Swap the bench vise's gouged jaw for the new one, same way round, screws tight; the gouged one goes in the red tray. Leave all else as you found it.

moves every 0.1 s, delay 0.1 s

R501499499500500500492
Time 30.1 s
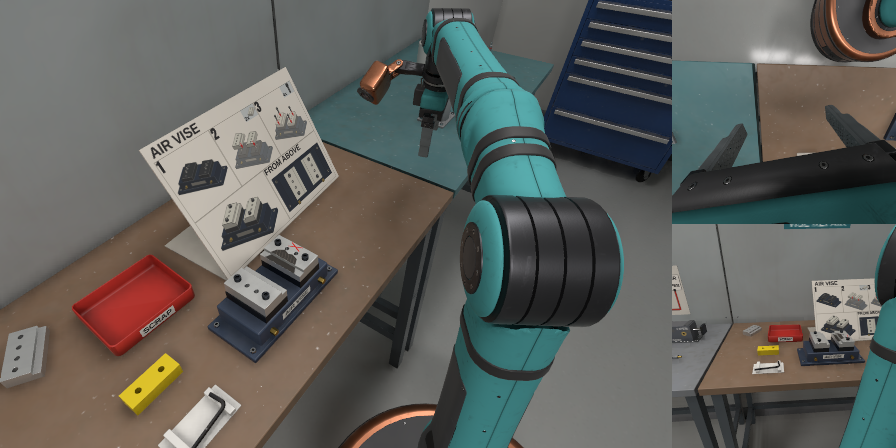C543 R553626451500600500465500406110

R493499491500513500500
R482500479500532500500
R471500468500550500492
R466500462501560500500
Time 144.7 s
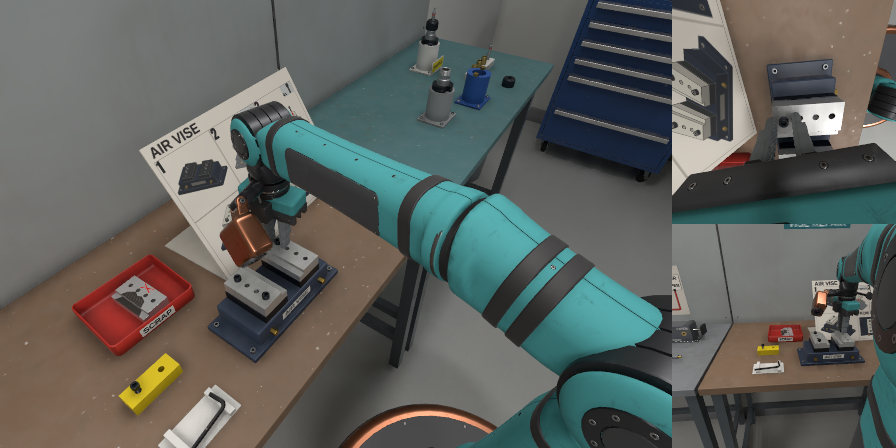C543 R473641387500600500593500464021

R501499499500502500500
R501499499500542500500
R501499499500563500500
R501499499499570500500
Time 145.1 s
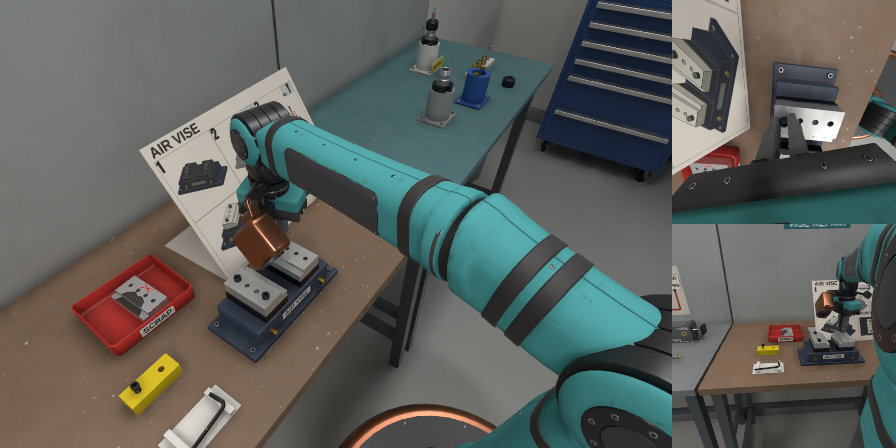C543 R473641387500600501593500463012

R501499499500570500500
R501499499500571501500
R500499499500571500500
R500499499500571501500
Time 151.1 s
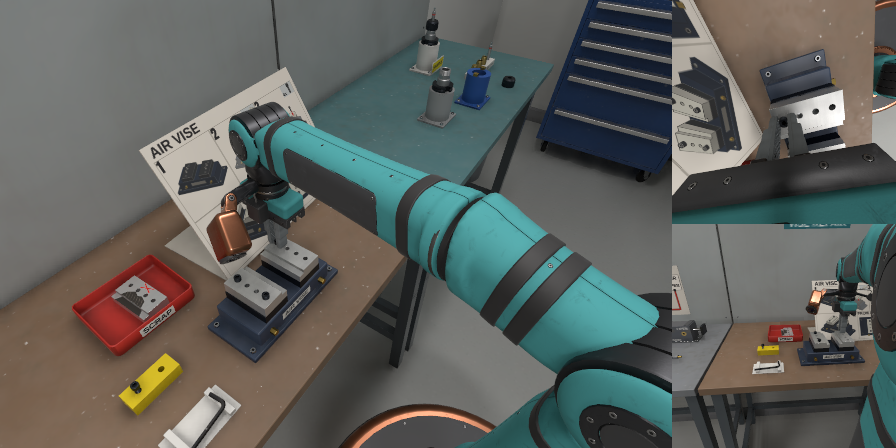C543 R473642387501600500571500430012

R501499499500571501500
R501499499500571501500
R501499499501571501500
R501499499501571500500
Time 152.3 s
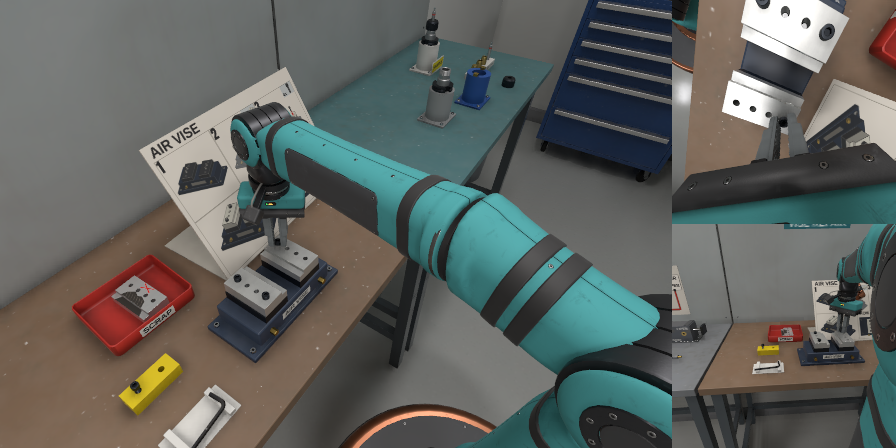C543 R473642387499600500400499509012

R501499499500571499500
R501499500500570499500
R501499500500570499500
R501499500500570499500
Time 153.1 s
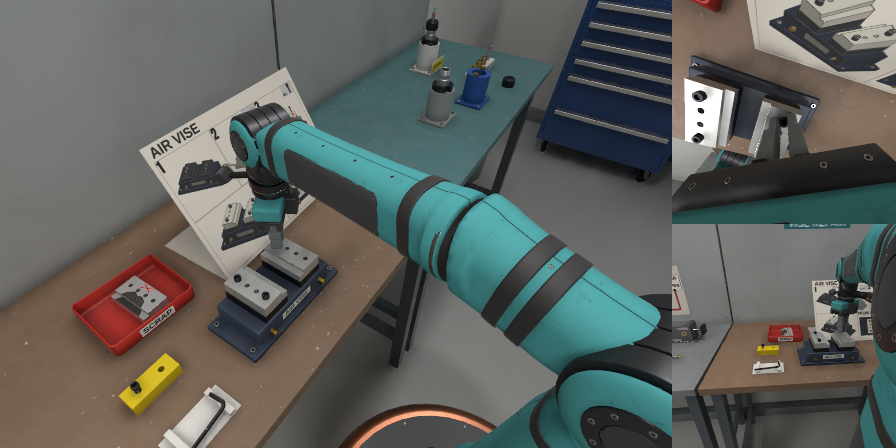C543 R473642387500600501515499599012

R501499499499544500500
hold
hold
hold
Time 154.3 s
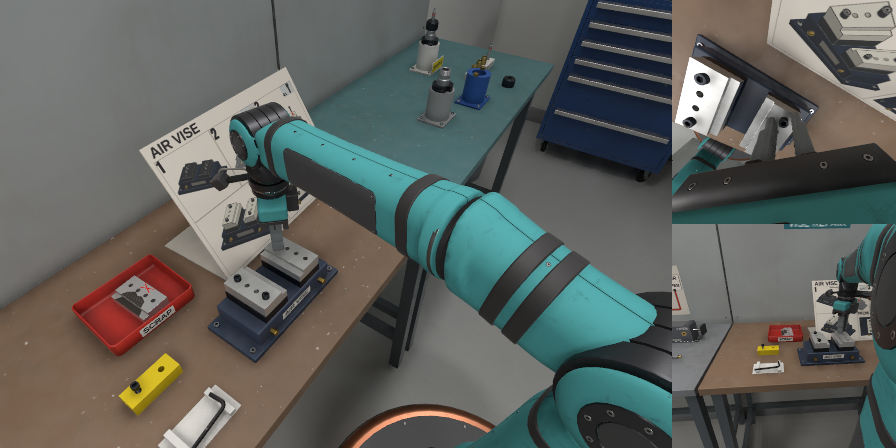C543 R473642387500600500474501597021

R501499499500429501500
R501499499501429501500
R501498499501430501500
R501498499501430501500
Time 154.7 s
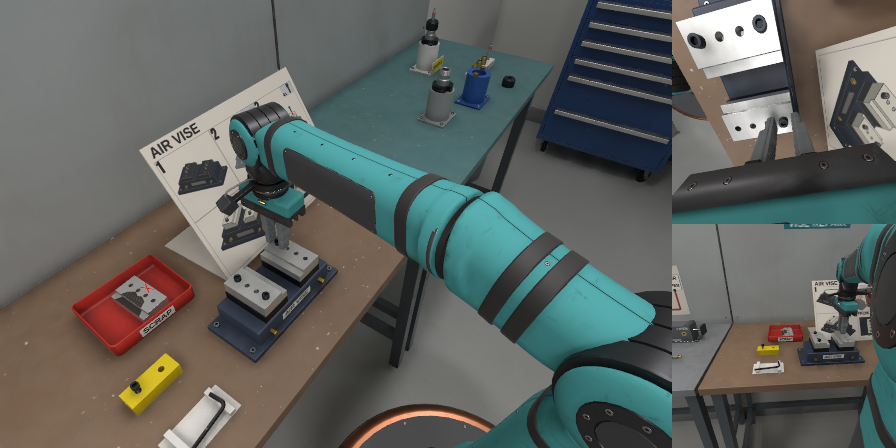C543 R473642387500600499417501556021

R501499499500430500500
R501499499500429500500
R501499499500429500500
R501499499500429501500
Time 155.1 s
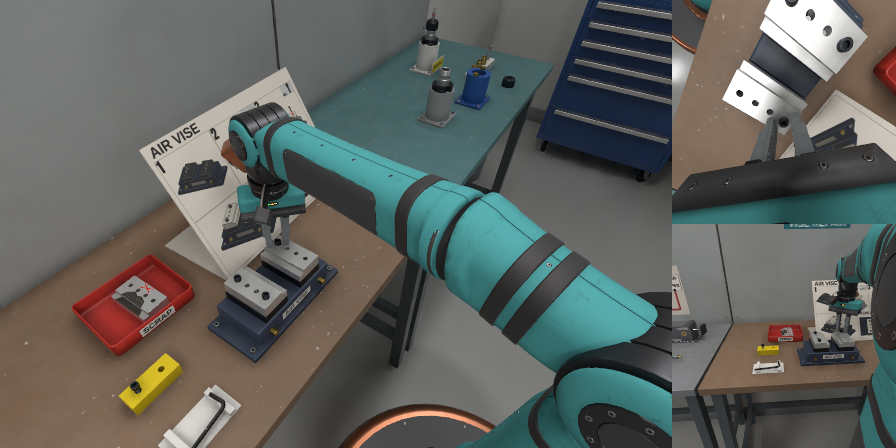C543 R473642387501600500405501468021

R501499499500429501500
R501499500499429500500
R501499500499429500500
R500499500499430500500
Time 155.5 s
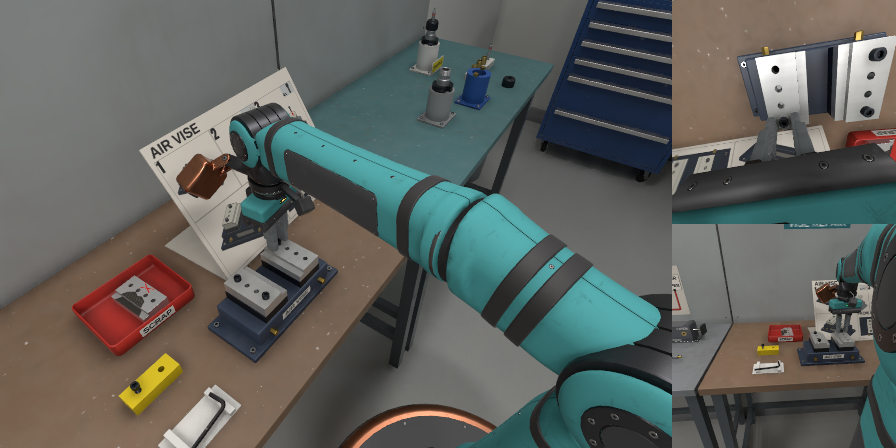C543 R473642387500600500459501409021

R501499499500430500500
R501499499500430500500
R501499499500429500500
R500499500499429500500
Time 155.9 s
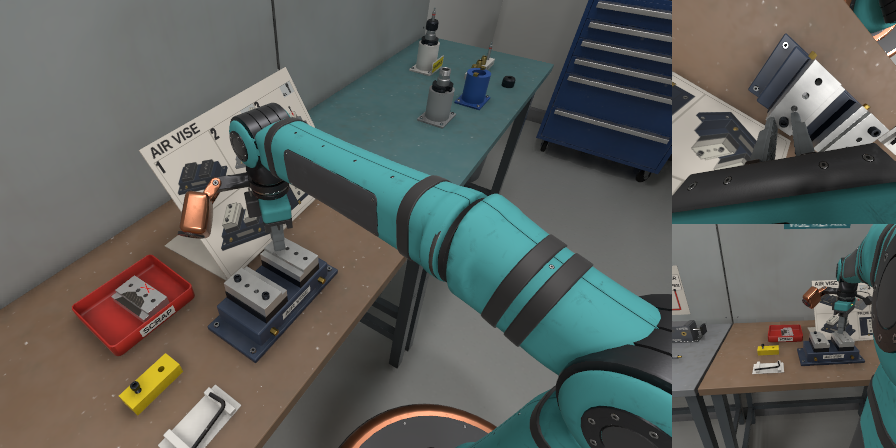C543 R473642387500600501538501407021

R500499500499429500500
R501499499499429500500
R501499499500430500479
R501499499500458499500
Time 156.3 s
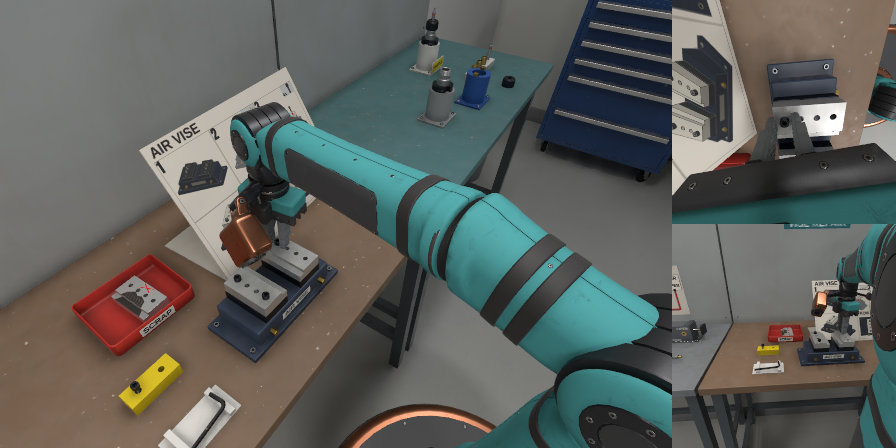C543 R473642387500600500589500455021

R501499499500502499500
R501499499500542499500
R501499499500563500500
R501499499500570500500
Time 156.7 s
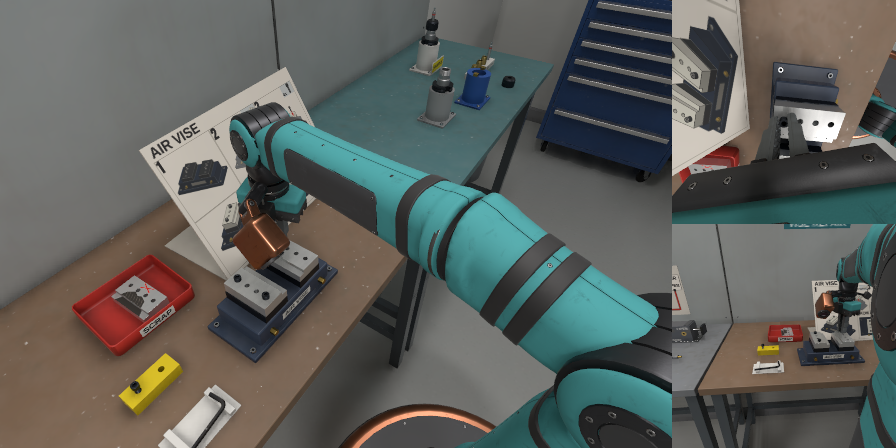C543 R473642387500600500593500463012

R501499499500570501500
R501499499500571501500
R501499499500571500500
R501499499501571500500
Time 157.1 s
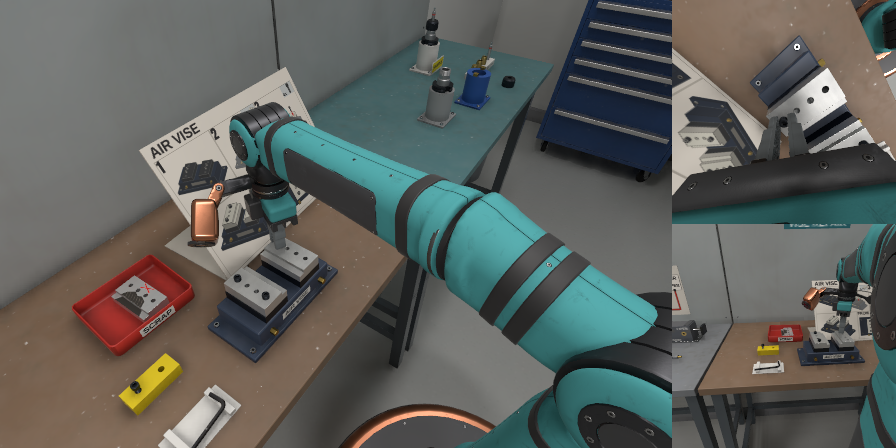C543 R473642387500600500537500407012

R501499499501571500500
R501499499501570500500
R501499500501570500500
R501499500501570500500
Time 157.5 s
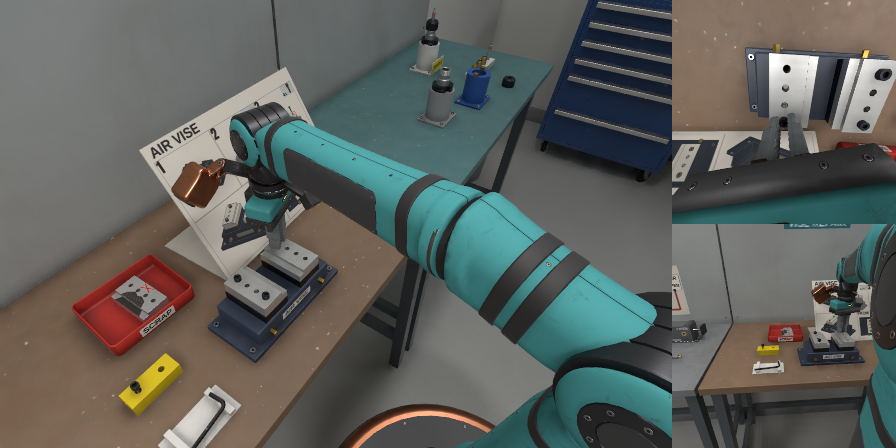C543 R473642387500600499458499409012

R501499500501571500500
R501499500501571500500
R501499500501571500500
R501499499501571499500
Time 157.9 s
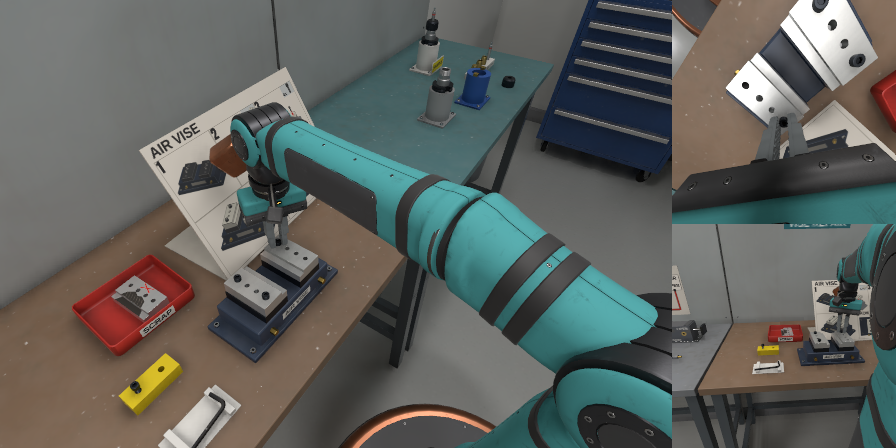C543 R473642387500600499409499459012

R501499499501571499500
R501499499500571499500
R501499500500570499500
R501499500500570500500
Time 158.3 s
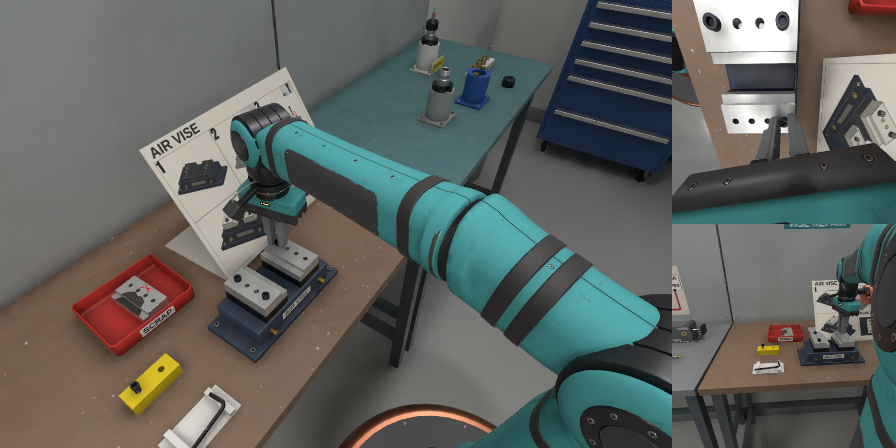C543 R473642387500600500408500539012

R501499500500571500500
R501499499500571500500
R501499499500571499500
R501499499499571499500
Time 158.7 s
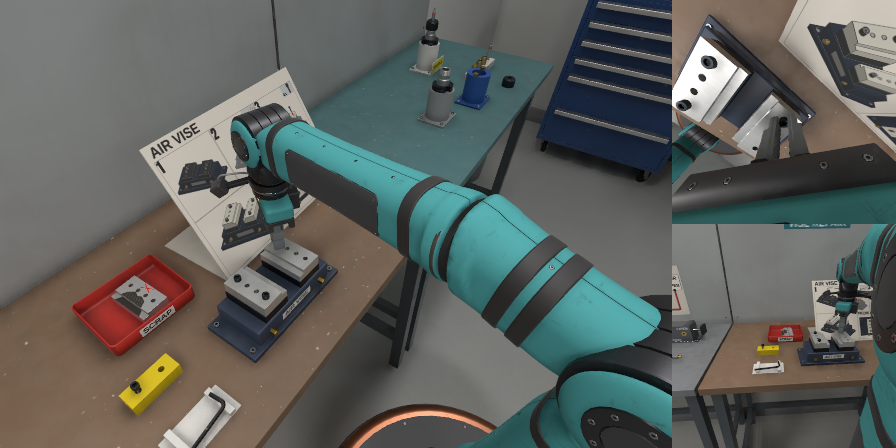C543 R473642387499600501475499597012

R501499499499571500500
R501499499499564500500
R500499500500544500500
hold
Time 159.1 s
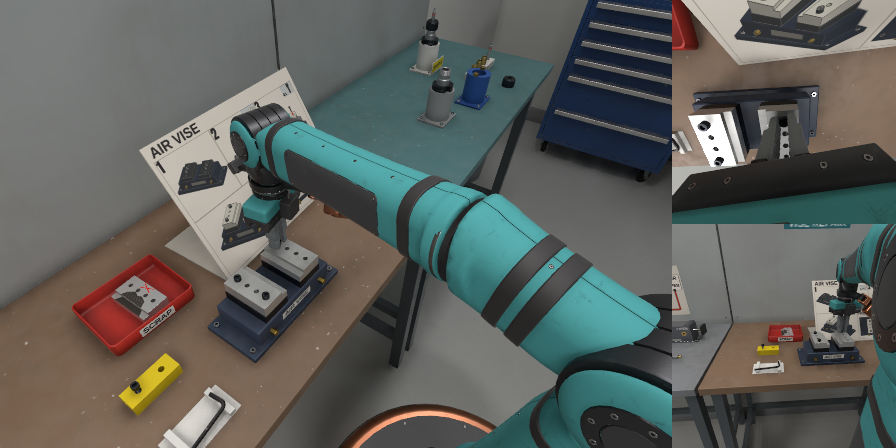C543 R473642387500600500550500587012

R500499500
hold
hold
R501499499500500501514
R501499499500500501513
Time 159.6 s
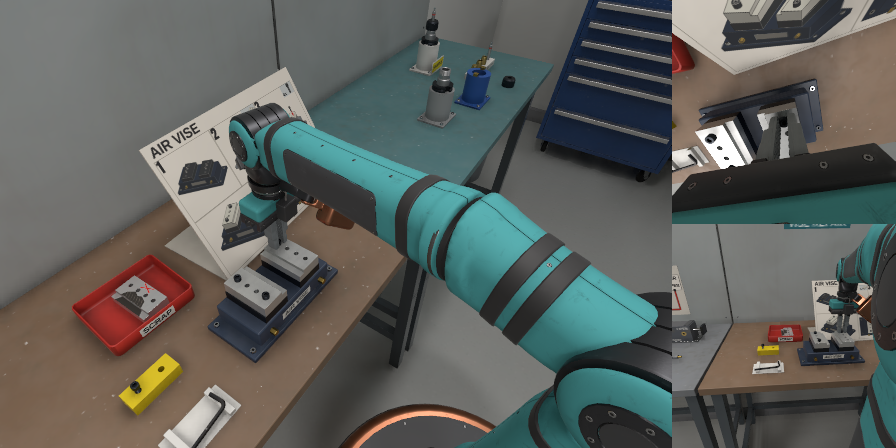C543 R473642387501600500560500580011

hold
hold
R500498500
R500489499
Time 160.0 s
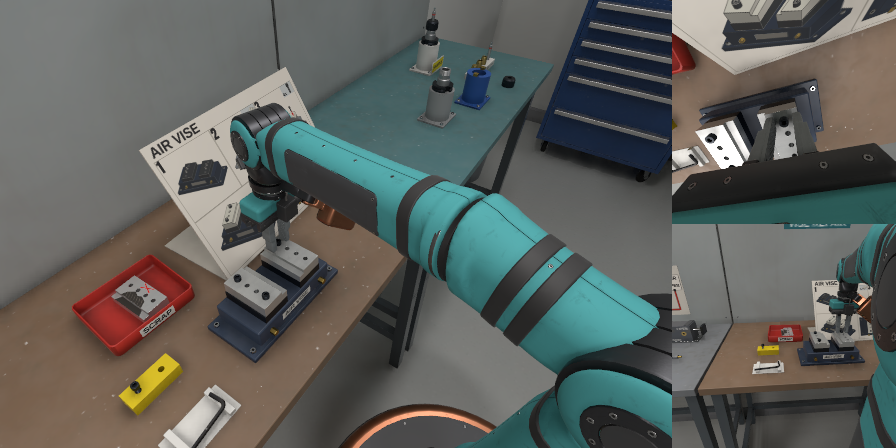C543 R473642387500600500560500580024

R500477499
R498471495500487500500
R494474491500470500500
R490483486500451500500
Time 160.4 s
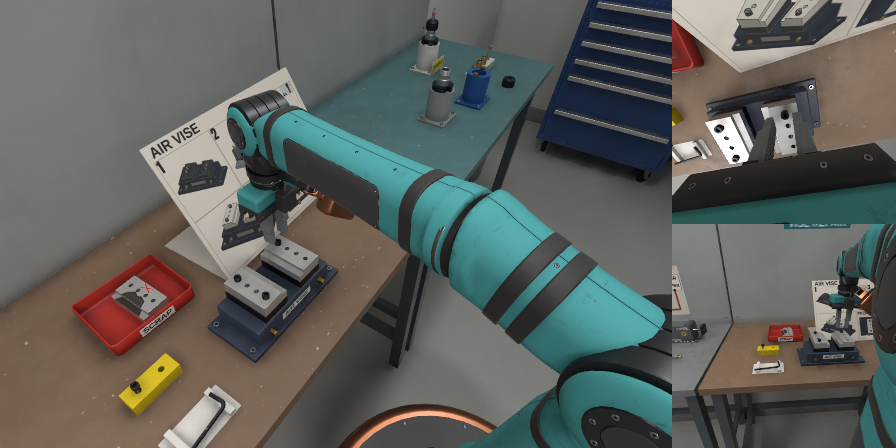C543 R473636386500600500554500584024

R487491482500439500500
R486495480500433500500
R486496480500431500500
R485496480500430500500
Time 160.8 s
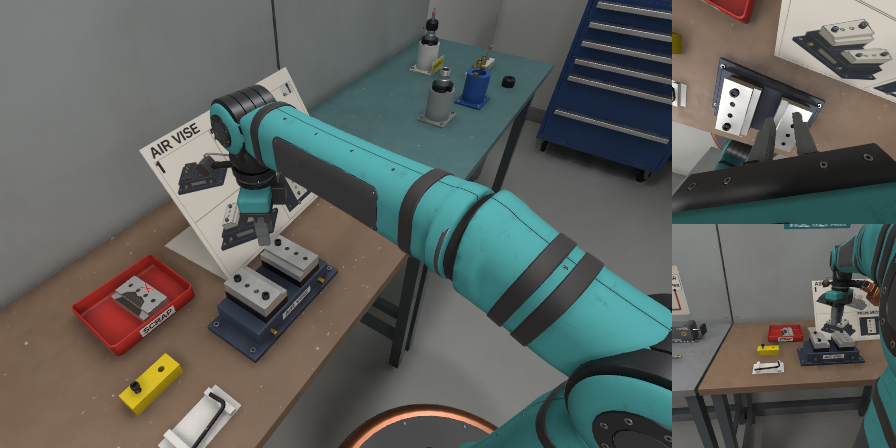C543 R468633381500600500489500599024

R485496479500430501500
R485497479500430501500
R486497479500430501500
R486496480500430501500
